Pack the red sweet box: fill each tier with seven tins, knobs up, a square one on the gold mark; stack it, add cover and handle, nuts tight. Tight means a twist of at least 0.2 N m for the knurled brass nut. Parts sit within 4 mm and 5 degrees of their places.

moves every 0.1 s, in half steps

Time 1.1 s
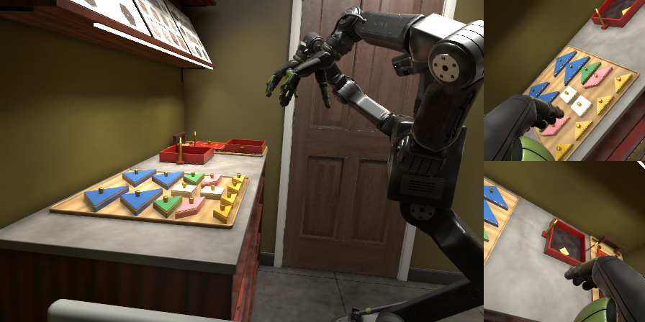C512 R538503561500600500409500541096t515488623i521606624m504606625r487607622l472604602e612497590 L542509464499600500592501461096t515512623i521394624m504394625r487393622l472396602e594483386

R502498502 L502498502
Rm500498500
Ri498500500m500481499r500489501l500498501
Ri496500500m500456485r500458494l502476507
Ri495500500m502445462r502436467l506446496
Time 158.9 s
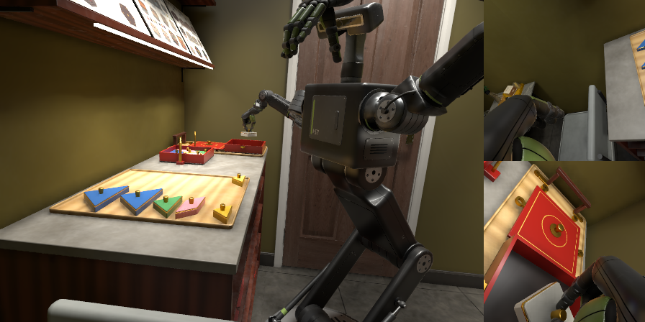C512 R512555688509597523408499539002t515534624i516557625m506545563r489543556l478541551e577532617 L530484406500600499592501538096t515512623i521394624m504394625r487393622l472396602e622459387

R539544536502506500500
R524544522
R517536513
R509524504500502500500
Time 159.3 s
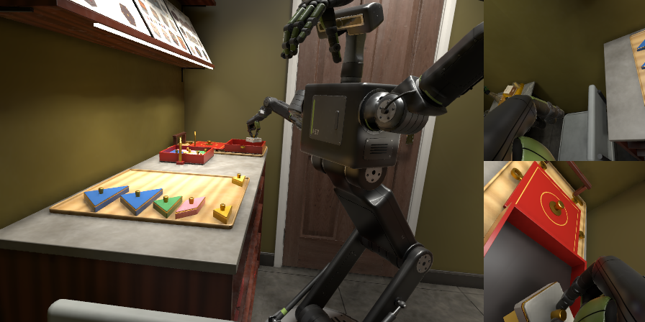C512 R518564694510597523409499542002t515534624i516556625m506545563r489543556l478541551e578535616 L530484406500600499592501538096t515512623i521394624m504394625r487393622l472396602e622459387

R504512501
R500504498
hold
hold
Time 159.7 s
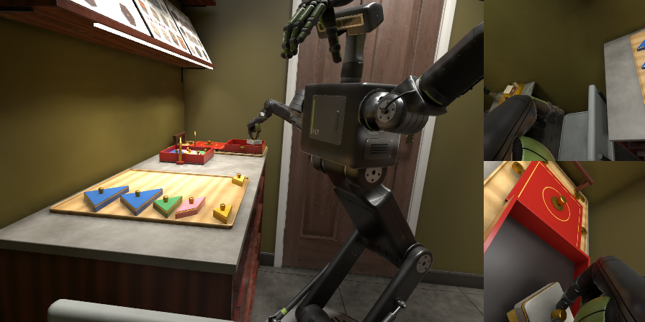C512 R519567695510597523410499543002t515534624i516556625m506545563r489543556l478541551e578536616 L530484406500600499592501538096t515512623i521394624m504394625r487393622l472396602e622459387

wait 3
R497496494
R497494492
hold
hold
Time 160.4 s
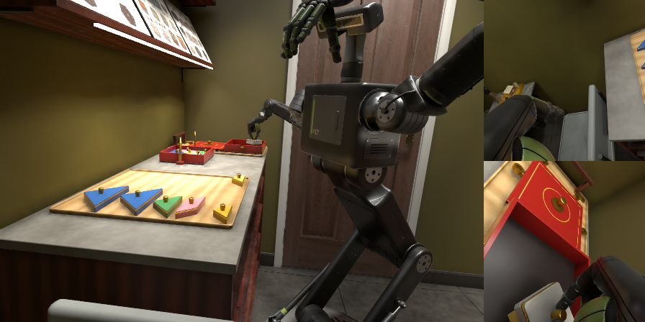C512 R519566694510597523410499543002t515534624i516556625m506545563r489543556l478541551e578536616 L530484406500600499592501538096t515512623i521394624m504394625r487393622l472396602e622459387

hold
R500498498
R499502496
R501506496
R501506496
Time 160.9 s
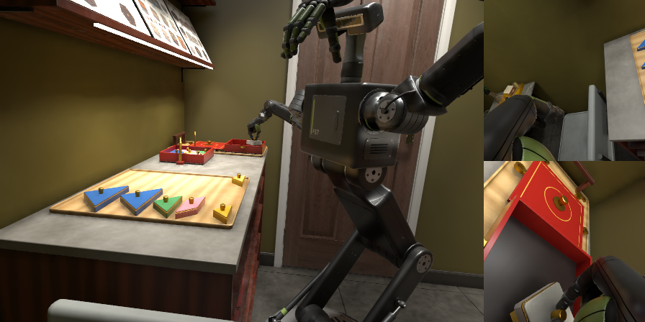C512 R519568694510597523410499543002t515534624i516556625m506545563r489543556l478541551e579536615 L530484406500600499592501538096t515512623i521394624m504394625r487393622l472396602e622459387

R501508496
R499508496502498502500
R499508496
R501508496500500500500t503517494i503484494
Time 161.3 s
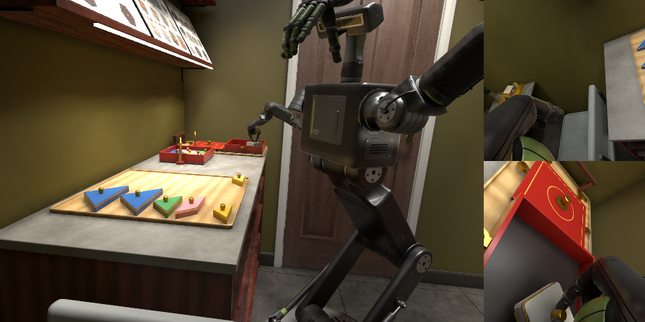C512 R519570694509597524409498542002t515534624i516556625m506545563r489543556l478541551e579538615 L530484406500600499592501538096t515512623i521394624m504394625r487393622l472396602e622459387

R502508498
R500508498
R498508498
R500508498
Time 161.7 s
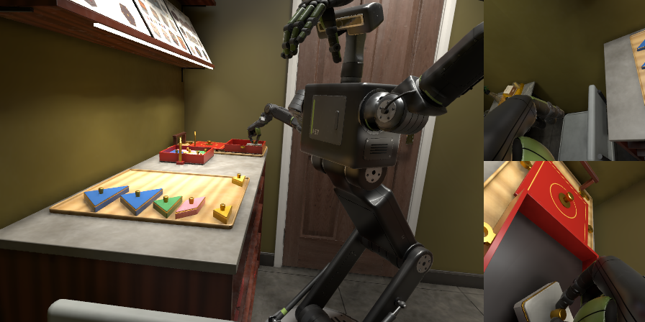C512 R519573694509597524409499542002t516534624i517557626m506545563r489543556l478541551e579539614 L530484406500600499592501538096t515512623i521394624m504394625r487393622l472396602e622459387

R499508496
R499508496
R497506496
hold
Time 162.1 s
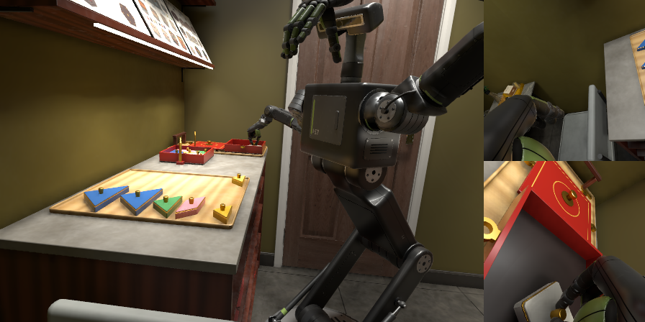C512 R519575694509597524409499542002t516534624i517557626m506545563r489543556l478541551e579540614 L530484406500600499592501538096t515512623i521394624m504394625r487393622l472396602e622459387

R500500498
R500500498
R500500498
R500500498
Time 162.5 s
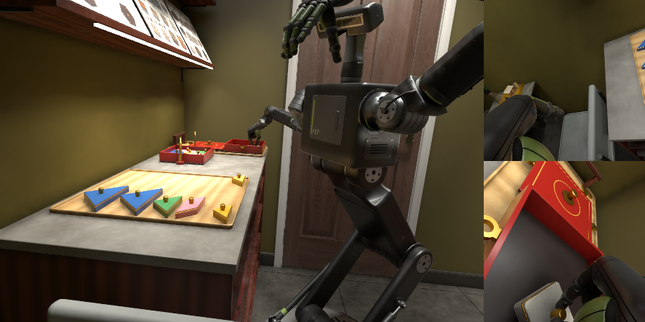C512 R520575694509597524409499542002t516534624i517557626m506545563r489543556l478541551e579540614 L530484406500600499592501538096t515512623i521394624m504394625r487393622l472396602e622459387

R499500496
R497500496
R498500498
hold
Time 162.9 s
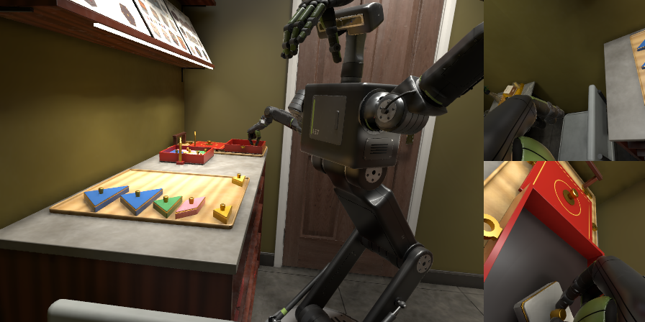C512 R520576694509597524409498542002t516534624i517557626m506545563r489543556l478541551e579541614 L530484405500600499592501538096t515512623i521394624m504394625r487393622l472396602e622459387

hold
R500500498t502512496i502488495
Rt500503499i500496499
Rt500499500i500501500
Rt500497500i500504500
Rt500497500i500504500
hold
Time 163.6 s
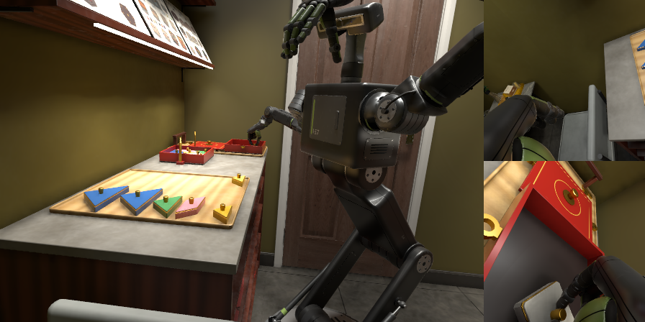C512 R520576694509597524409498542006t516531624i517559625m506545563r489543556l478541551e579541614 L530484405500600499592501538096t515512623i521394624m504394625r487393622l472396602e622459388

Rt500498500
Ri499503500
hold
hold
Ri500502501
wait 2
R497486496500500498500t500496500i499507500m500499503r500499502l500499501
